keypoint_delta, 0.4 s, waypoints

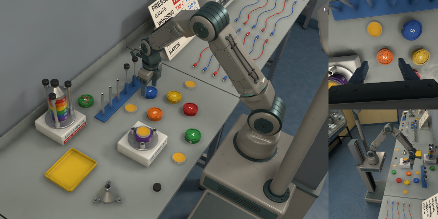R 25 1100 1208, 0 100 -1, 53 0 85, 70. Base. Camera 1249, 6 71 70, 100 -8 0

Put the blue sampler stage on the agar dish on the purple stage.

R507505584495501486501501517 B500500500
